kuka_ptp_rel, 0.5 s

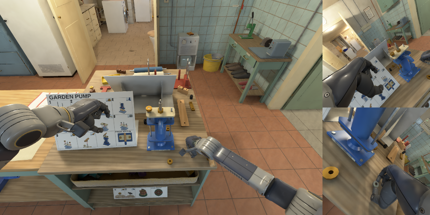R joints 49 45 -97 80 24 -46 37, 538 -150 1, 0 0 -100, 98 22 0, 7, tips 17 32 106, 18 62 108, 6 45 67, -10 42 59, -21 40 54. L joints 76 71 -73 128 61 -65 34, 455 197 331, 26 -18 -95, -93 24 -29, 24, tips 15 -19 124, 15 -74 125, 7 -43 75, -10 -40 66, -22 -39 59. Torso joints 669. Base. Head 0 43. Camera 116 1 715, 73 0 -68, 0 -100 0

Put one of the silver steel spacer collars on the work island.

R: PTP_REL {A1 -0.10, A2 -0.36, A3 -0.06, A4 -0.67, A5 -0.26, A6 0.58, A7 -0.07}
R: GRIP(9.7)
R: SET_thumb({thumb_x -0.2, thumb_y -5.7, thumb_z 1.0})
R: SET_index({index_x -0.5, index_y 6.4, index_z 1.7})
L: GRIP(24.3)
